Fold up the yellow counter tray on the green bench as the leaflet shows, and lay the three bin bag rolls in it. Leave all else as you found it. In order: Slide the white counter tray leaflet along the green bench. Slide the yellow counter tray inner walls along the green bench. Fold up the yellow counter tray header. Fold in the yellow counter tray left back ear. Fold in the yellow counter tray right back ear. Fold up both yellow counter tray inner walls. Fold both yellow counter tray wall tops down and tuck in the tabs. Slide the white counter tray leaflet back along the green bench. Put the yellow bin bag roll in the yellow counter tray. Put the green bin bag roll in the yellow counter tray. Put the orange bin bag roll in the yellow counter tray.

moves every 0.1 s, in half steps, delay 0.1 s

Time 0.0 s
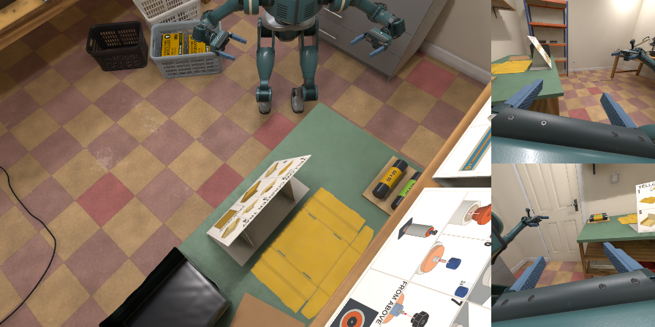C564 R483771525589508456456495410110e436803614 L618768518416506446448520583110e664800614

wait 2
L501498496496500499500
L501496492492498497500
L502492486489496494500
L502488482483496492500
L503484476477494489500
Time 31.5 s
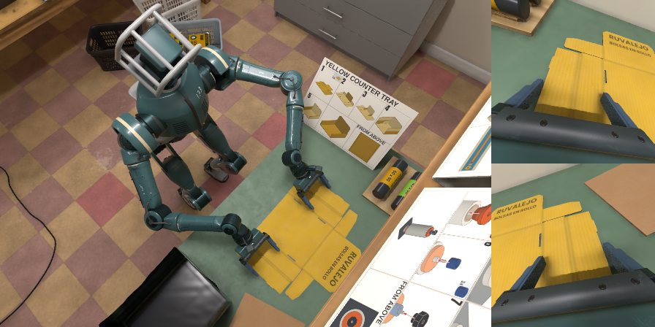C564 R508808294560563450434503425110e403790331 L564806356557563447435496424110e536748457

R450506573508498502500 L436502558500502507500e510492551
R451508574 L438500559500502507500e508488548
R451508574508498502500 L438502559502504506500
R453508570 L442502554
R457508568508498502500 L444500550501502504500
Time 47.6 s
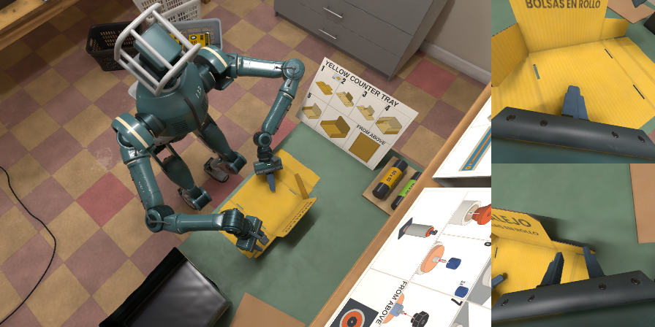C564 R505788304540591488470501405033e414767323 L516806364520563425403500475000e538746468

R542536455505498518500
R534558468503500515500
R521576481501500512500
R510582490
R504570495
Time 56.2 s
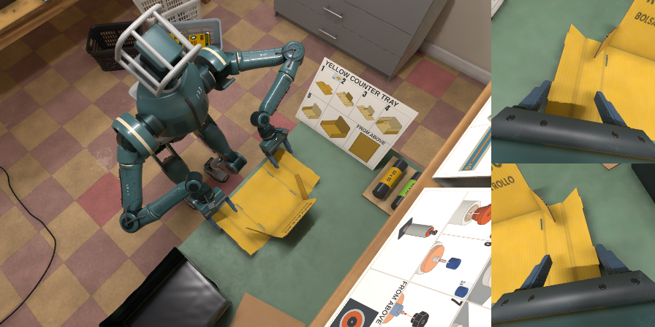C564 R471799332550576458432504426084e382790329 L529799395547576456435496424085e538738483

R525496526e527482486 L471496469
R519512521e517486489 L480512477
R518530519502498499500e504500499 L479530480
R515542514 L484542484
R512542514 L487542487
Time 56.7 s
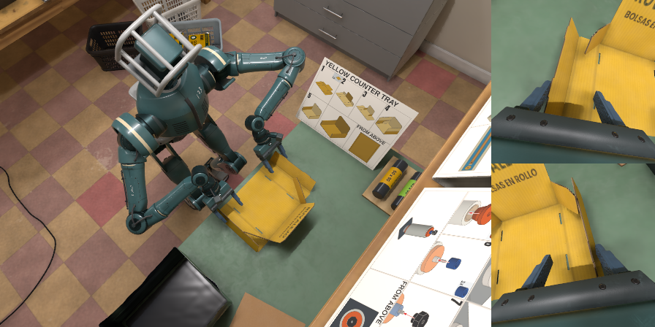C564 R476800339551576460433506426082e388787327 L523799389546576453434494425081e538738474

R508538512 L492534491
R507530510 L492522491
R508520512 L492512491
R508514512 L492506491
R508504512 L493496490
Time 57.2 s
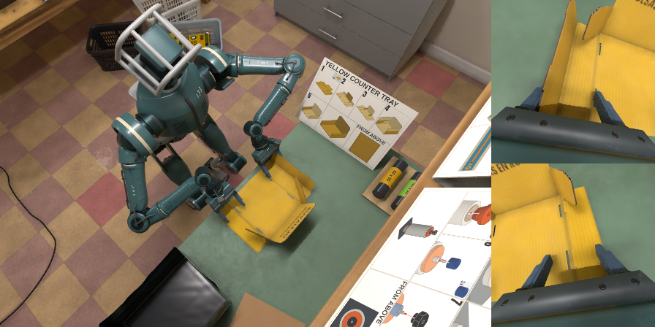C564 R478806341552576459433505426081e388790329 L521807387545576453433493426080e538743471

R507496510 L494488492
R506486508e510492493 L496478493
R503478505e513480487 L497472495500500500514
R506470505e516470482 L496468493
R508464509e524466481 L493464490
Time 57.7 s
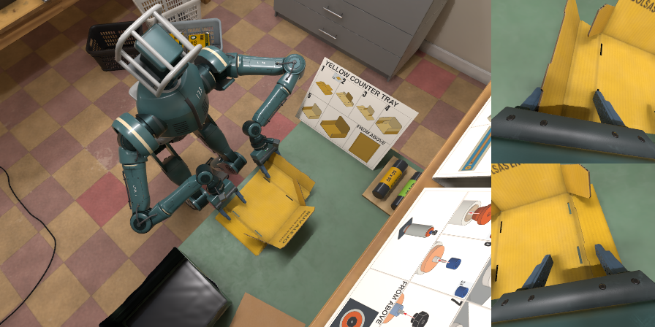C564 R479804343552576461434507425081e391788327 L519803385544576452433492426082e538741470

R515464514e532464483 L487464485500500500489
R518466519e538462484 L482468481
R520470523e544464490 L480472477
R518478519e534466489 L481478479
R498496497505500494500e484470484 L501496502493500504500
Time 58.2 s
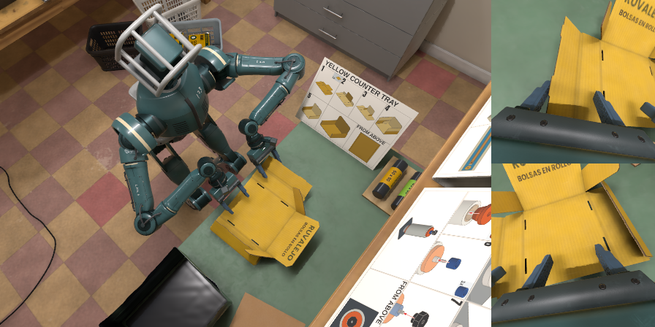C564 R483795347552576461434507425080e401779323 L516794381544576452433492426080e537736465

R476514472514500488500e423486480 L524514528487500513500e509514571
R459520460535496484500 L537520547482502534500e511524633
R456514460554492480500 L537512547477506552500e498530661
R473508467565488478500e366488509 L529508529474512561500e488528639
R495508479566486479500e405490514 L520508508472516562500e481520597
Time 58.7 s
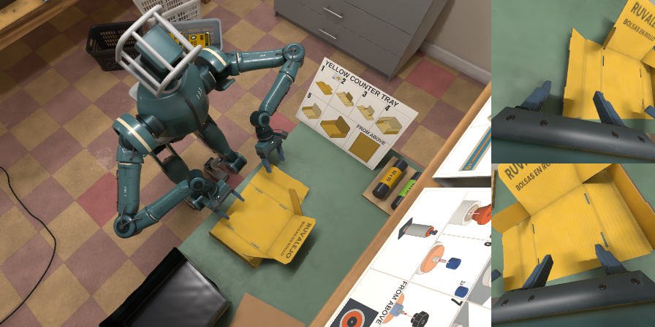C564 R477797341561577481438531428080e379774320 L521796388526578442437469429080e538740487

R513510484560484478500 L517510489472516555500
R528504484550486478500 L520508472473512550500e495534518
R539498479540488480500 L527500462477508537500e501540494
R544490472528492484500 L535490459482506524500e504536481
R535488474515498490500 L531488467487504513500
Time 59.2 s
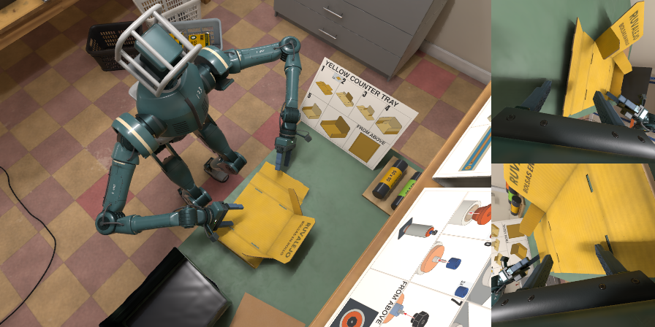C564 R481798335573563526455573449080e367775322 L527797384483563425455427449080e535748499

R517492486505500497500 L514494485
R503498498
hold
L500500500
hold
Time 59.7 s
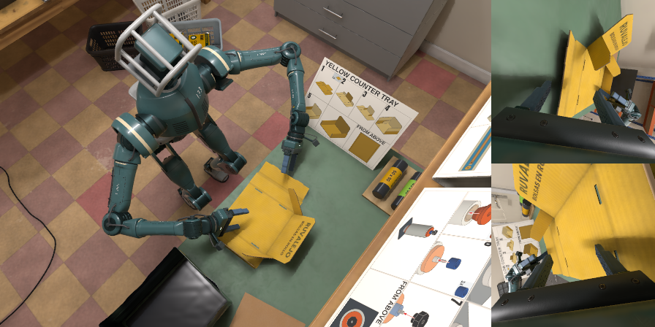C564 R486797332576558531459578453080e371777322 L531796380478558422458422454080e536751497

hold
R497498502 L498498501
L497496502
hold
L500500500
hold
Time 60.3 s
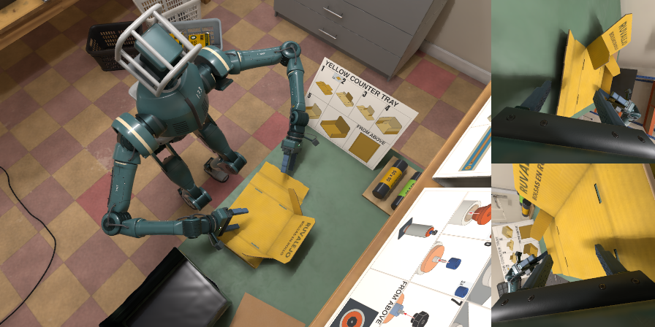C564 R485796332576558531459578453080e371777322 L530795380478558422458422454080e536751497

R501500502500500500530 L500500500500500500460
R518500519486496500500 L503476498500502490460
R542500544467490501500 L509444496502506474460
R552500559455488501500 L516430492502508464460
R548502560450488500500 L522436485503510462460
R540504555442486500500 L528454476503510462460
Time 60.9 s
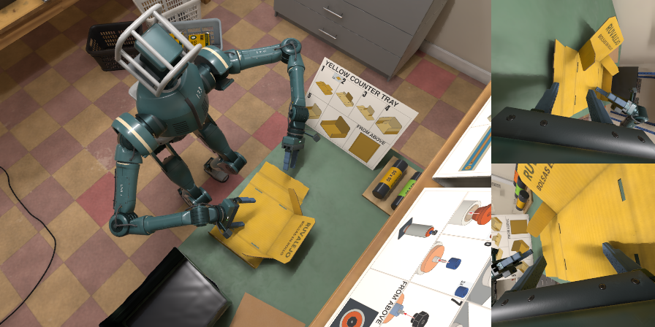C564 R492796340574564523462567436110e379778321 L532786379485562423445430455048e536745496

R534504554433482502500 L534470472504510459461
R529506550429480502500 L552490445505510453500e509478438
R526508545428480501500 L577502407505512446500e509480400
R520512533442484500500 L592508375505512443500e503488365
R512516521464490500500 L598510363506512445500e490500357
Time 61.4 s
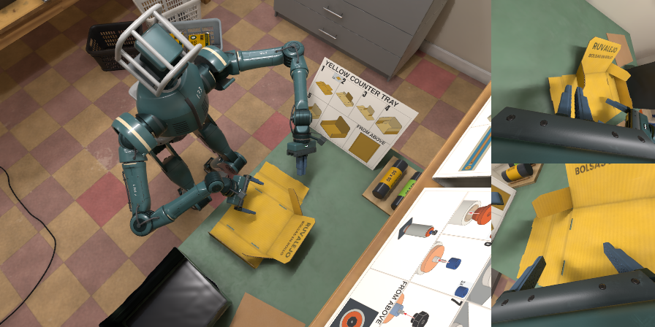C564 R501798354572569494476517404110e398779323 L545779366504567426417460460003e538739482

R505524511480494499500 L593510367504512449500e478512353
R502544506 L577514382502508460500e466522368
R501554502498500501500 L558522407501506470500e462528390
R499542498 L529534447
R500526500 L506546474
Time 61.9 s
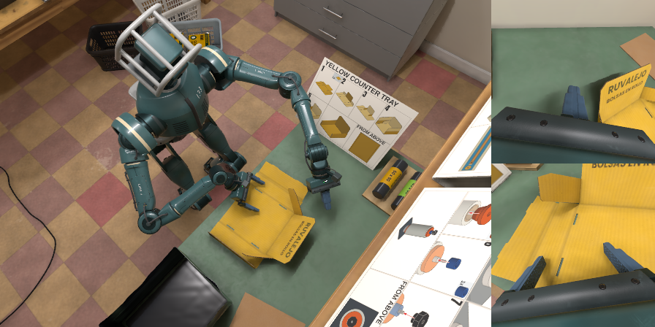C564 R503807358573567485481499402110e401782325 L567783334523565428405498468000e532743446

R497522499 L497558488
R498522497 L493562490
L494550495
L496532498
L497516499
